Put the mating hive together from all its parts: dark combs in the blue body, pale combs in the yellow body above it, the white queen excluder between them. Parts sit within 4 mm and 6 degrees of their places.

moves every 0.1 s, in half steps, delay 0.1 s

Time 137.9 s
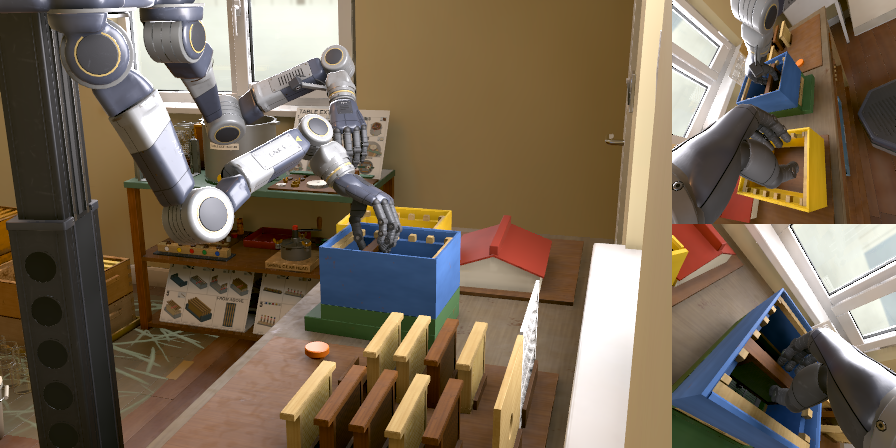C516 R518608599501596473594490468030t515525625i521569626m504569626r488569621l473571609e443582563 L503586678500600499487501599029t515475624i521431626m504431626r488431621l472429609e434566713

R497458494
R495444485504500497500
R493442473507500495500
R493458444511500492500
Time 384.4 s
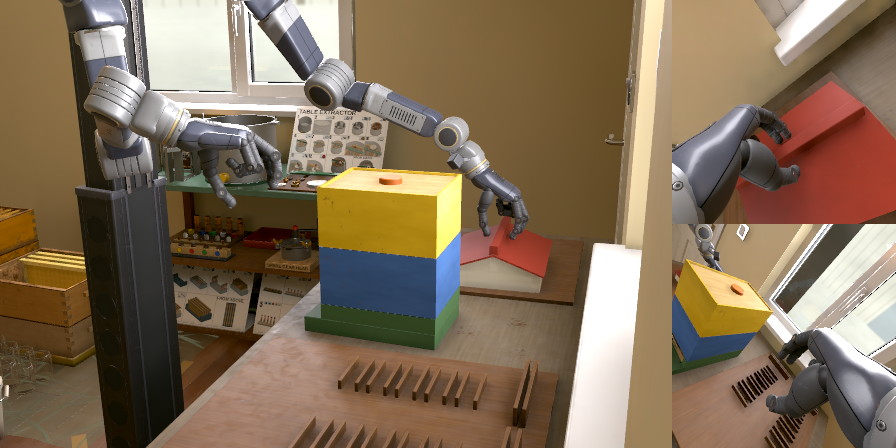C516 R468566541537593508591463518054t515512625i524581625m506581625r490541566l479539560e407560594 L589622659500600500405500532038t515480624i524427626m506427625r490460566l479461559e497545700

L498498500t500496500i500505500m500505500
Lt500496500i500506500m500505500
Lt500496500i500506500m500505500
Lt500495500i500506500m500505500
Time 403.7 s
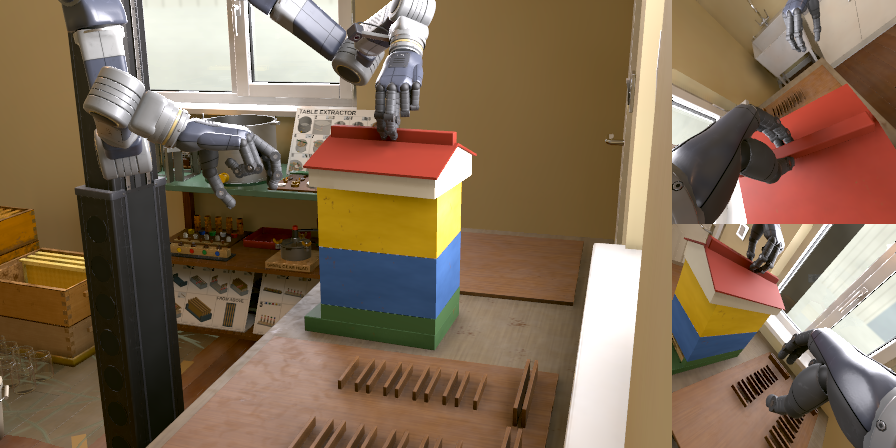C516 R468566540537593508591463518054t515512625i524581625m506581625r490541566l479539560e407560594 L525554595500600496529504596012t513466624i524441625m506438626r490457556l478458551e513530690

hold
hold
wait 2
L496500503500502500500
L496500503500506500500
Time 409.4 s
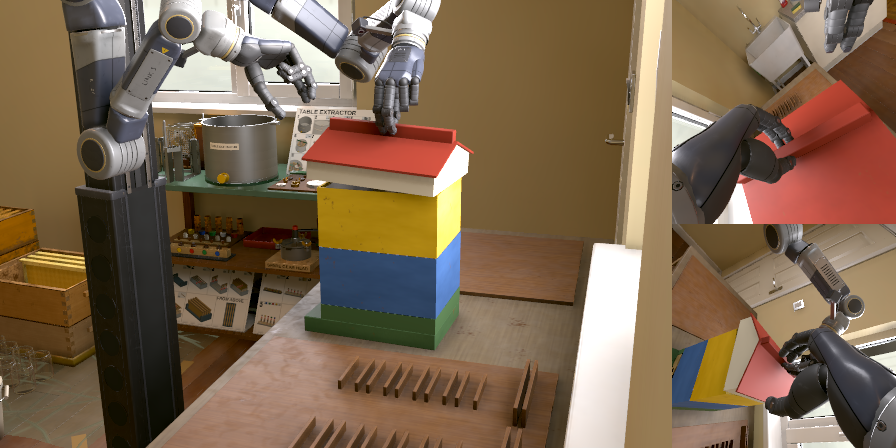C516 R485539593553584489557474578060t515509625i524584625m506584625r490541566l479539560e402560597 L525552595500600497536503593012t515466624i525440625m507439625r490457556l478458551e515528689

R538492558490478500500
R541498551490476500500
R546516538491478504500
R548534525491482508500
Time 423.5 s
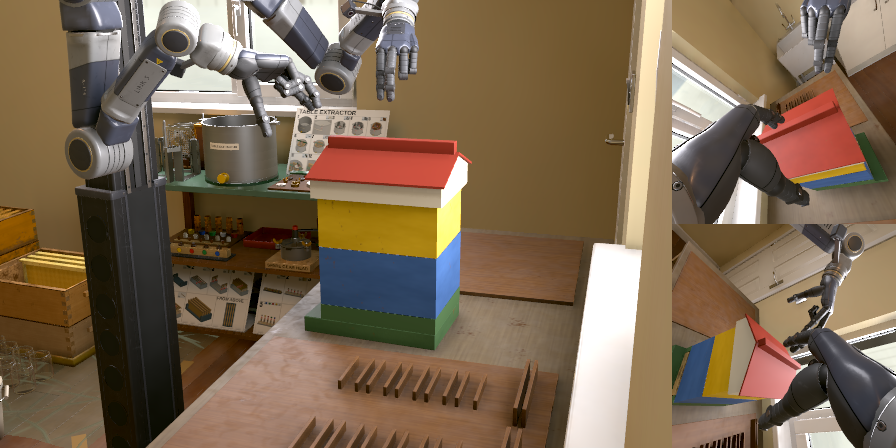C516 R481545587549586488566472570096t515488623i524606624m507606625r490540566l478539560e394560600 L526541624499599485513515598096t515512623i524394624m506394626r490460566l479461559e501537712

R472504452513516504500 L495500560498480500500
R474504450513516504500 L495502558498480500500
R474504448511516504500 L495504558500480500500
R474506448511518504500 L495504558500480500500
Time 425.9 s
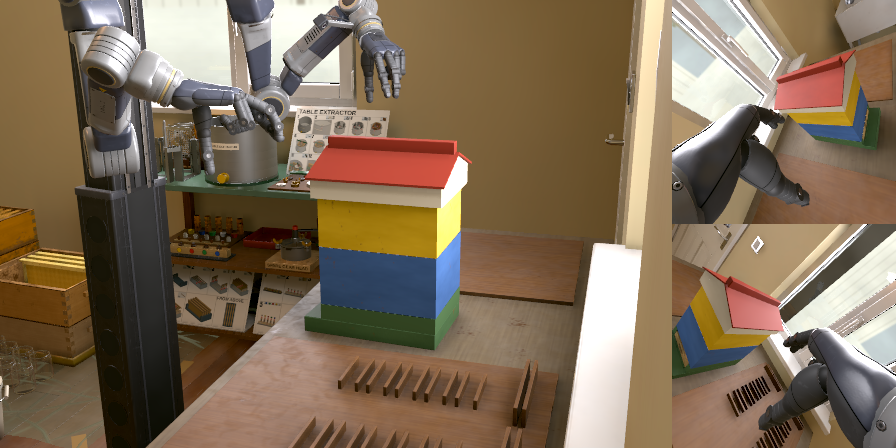C516 R465553552540592498588463529096t515488623i524606624m507606625r490540566l478539560e400560599 L524547664507598481467521592096t515512623i524394624m506394626r490460566l479461559e462554715

hold
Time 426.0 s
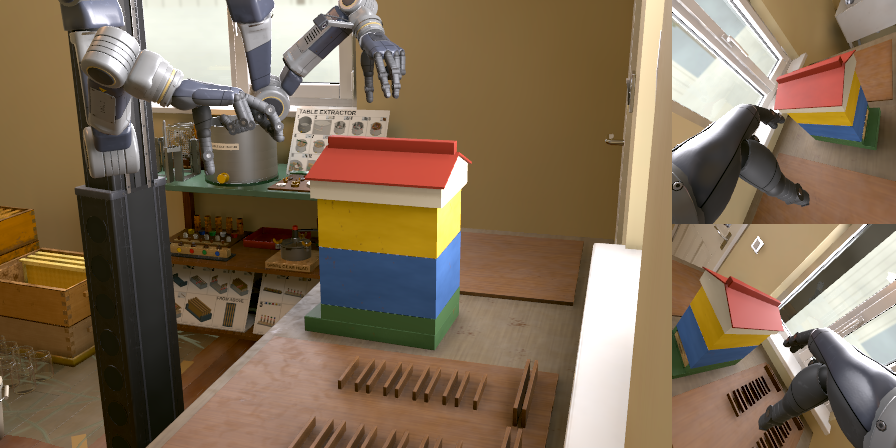C516 R465553552540592498588463529096t515488623i524606624m507606625r490540566l478539560e400560599 L524547664507598481467521592096t515512623i524394624m506394626r490460566l479461559e462554715

hold
hold
hold
hold
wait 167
done
